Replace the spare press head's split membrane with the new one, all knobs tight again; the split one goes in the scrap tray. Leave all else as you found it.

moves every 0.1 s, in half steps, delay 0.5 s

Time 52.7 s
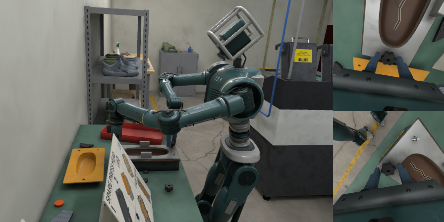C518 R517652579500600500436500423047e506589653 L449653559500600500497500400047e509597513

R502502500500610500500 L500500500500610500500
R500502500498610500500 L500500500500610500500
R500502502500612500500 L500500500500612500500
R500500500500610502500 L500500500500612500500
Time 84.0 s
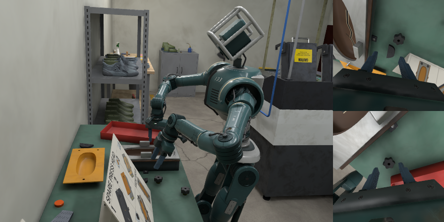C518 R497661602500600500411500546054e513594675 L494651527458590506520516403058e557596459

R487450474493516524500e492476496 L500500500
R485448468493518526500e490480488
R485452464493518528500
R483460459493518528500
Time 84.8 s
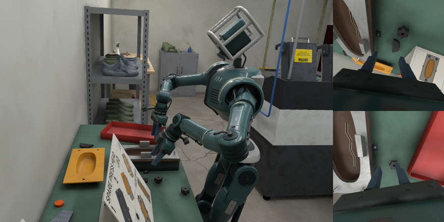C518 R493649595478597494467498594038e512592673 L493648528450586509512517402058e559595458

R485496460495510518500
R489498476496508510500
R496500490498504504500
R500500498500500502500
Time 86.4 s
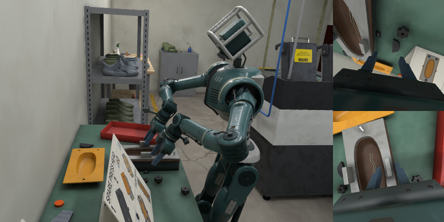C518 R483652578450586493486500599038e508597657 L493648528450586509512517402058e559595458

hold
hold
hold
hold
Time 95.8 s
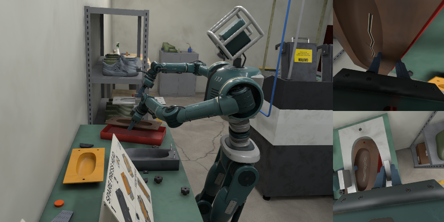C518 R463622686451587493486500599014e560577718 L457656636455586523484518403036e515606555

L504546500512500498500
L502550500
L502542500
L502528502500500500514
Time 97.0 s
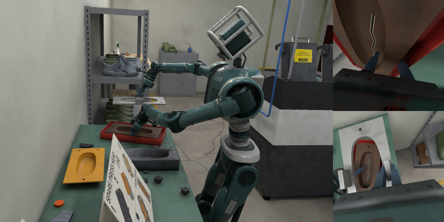C518 R463622686451587493486500599014e560577718 L458669636456585529484524404050e518612555

L514440451494514500500
L494448434488524502500
L479460421484530503500
L471466415484534503500
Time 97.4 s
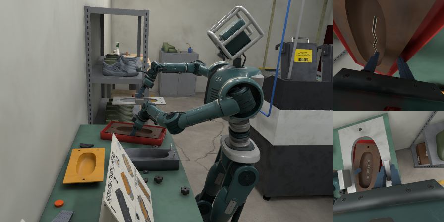C518 R463622686451587493486500599014e559577718 L460663634456585529484524404050e517612551

L469472415484536501500
L467478413482536501500
L467484413482536503500
L467488411484534503500
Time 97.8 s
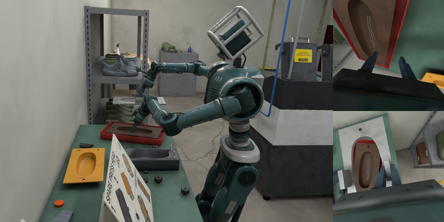C518 R463622686451587493486500599014e560577718 L462651622459586529472518406058e512609538

L467494411484534503500
L465498409482536503500
L465500409482536503500
L465500409482534501500
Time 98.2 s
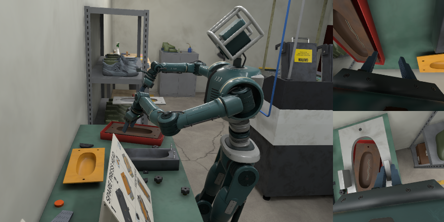C518 R463622686451587493486500599014e560577718 L455646602466590528446506416058e509602520

L465500407484534503500
L467502409484536503500
L467506409482536503500
L467512413482536503500
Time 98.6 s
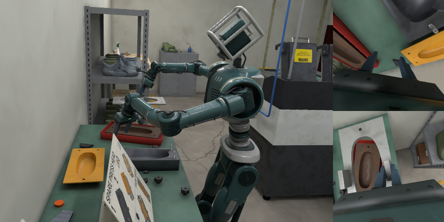C518 R463622686451587493486500599014e560577718 L449645585471592526428497430058e510598512

L467522415484534503500
L469528421484532503500
L476530437486526502500
L485524456490520502500
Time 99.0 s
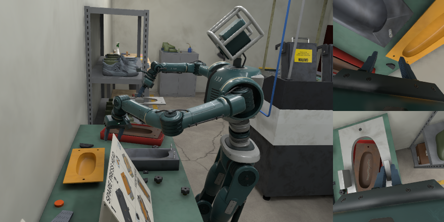C518 R463622686451587493486500599014e560577718 L442645566476595522413489452058e511595504

L493514478
L498504492498504500500
L500500500
hold
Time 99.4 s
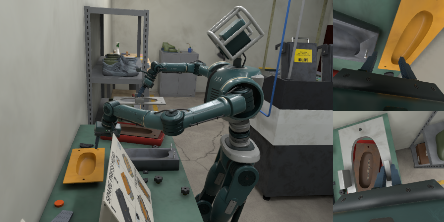C518 R463622686451587493486500599014e560577718 L435650549480597516404484475058e512594502

hold
hold
L498524504500500500490
L496550506
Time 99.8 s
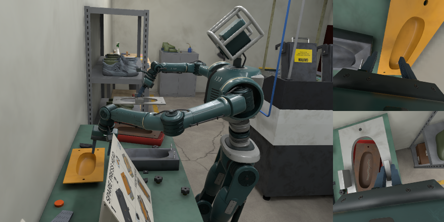C518 R463622686451587493486500599014e560577718 L434653544481597514403483483058e512594502

L496562508500500498500
L494556506
L494550506
L492540504
L496522504
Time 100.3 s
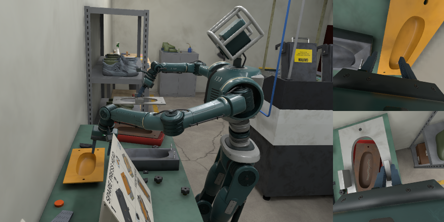C518 R463622686451587493486500599014e559577718 L434654545480597514403483483056e511595503

hold
hold
L500500498500498500460
L500500500500498500460
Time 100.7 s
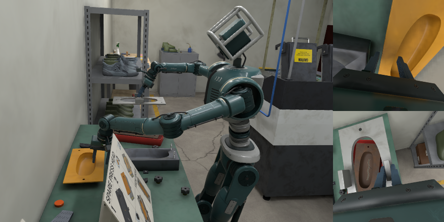C518 R463622686451587493486500599014e559577718 L433666546482597514403484483048e511599509

L500500500500500500460
L500498500500500500490
L500496500500500500490
L500482500500500500490
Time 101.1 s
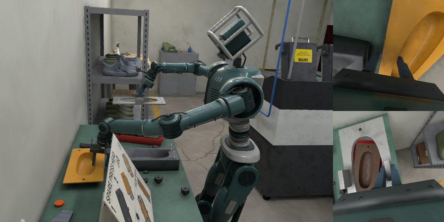C518 R463622686451587493486500599014e559577718 L432669547481597514403484483048e511601511

L502464500
L502446500
L500436500
L500442498
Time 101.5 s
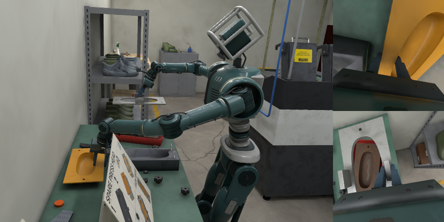C518 R463622686451587493486500599014e560577718 L432669547481597514403484482037e511601511

L500458500
L500476500
hold
hold
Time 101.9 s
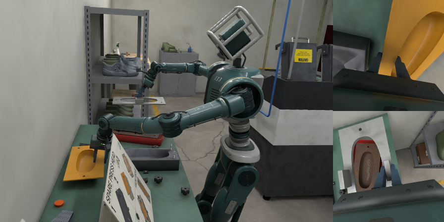C518 R463622686451587493486500599014e559577718 L432663547482597514403484482036e510598509

hold
L510482500500508506500
L522466499500516508500
L538450495500526506500
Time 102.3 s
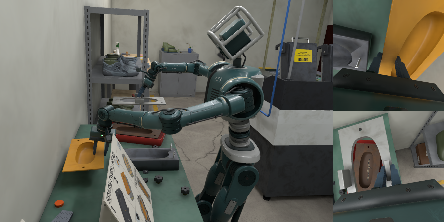C518 R463622686451587493486500599014e560577718 L432655547482597514403484482036e510594507

L550448494500534504500
L552460496500536502500
L552478496500538500500
L550490496502538500500
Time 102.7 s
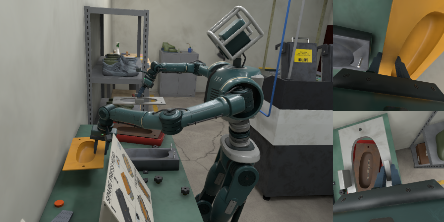C518 R462622686451587493486500599014e560577718 L433652547480597515403482486036e510594505

L550496496502538502500
L548498496500536502500
L548498496500536502500
L546498496500538500500
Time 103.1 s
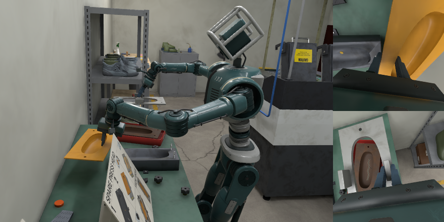C518 R463622686451587493486500599014e559577718 L443644546482597519402480509036e515591494

L546498498502538500500
L544498499502536502500
L542498499502536502500
L540498499500538502500
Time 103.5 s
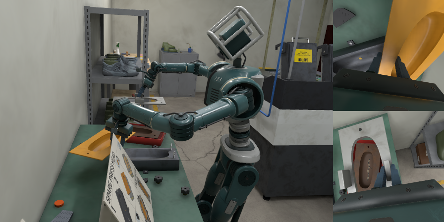C518 R463622686451587493486500599014e560577718 L454643546489596524410480539036e520592485

L540498501500538502500
L540498503500536502500
L540498503502536500500
L538498505502538500500
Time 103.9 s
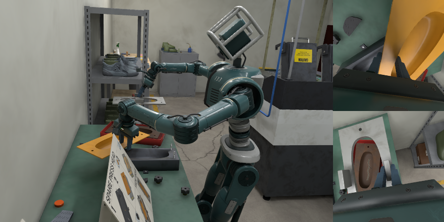C518 R463622686451587493486500599014e560577718 L462643545495596527422479559036e523592482

L536498505500536502500
L536498507500536502500
L536498507502538500500
L534498507502538500500
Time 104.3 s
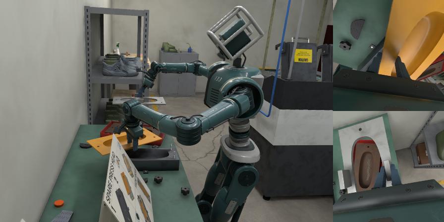C518 R463622686451587493486500599014e559577718 L471643546502596527442479578036e525592479

L532502507500534502500
L524520507500524502500
L516540503502514500500
L506546502
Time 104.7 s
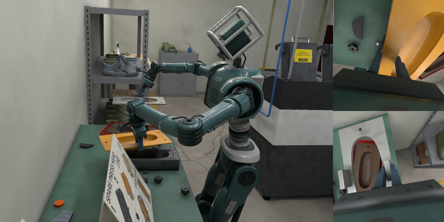C518 R463622686451587493486500599014e559577718 L478643547509596526466478591036e526592478

L502540500
L500522500502500500500
hold
hold
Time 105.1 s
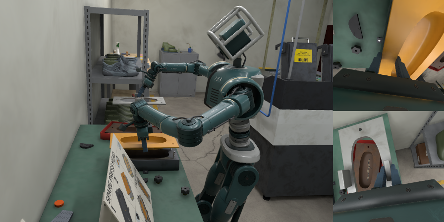C518 R463622686451587493486500599014e559577718 L484646549514596523486479597036e526593479

hold
L504504500
L506510500500502500500
L506514498
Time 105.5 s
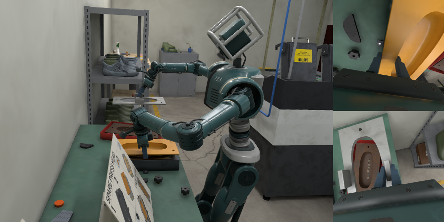C518 R463622686451587493486500599014e559577718 L484654549515596524488478597036e527597479

L506520498
hold
L506520498
hold
hold
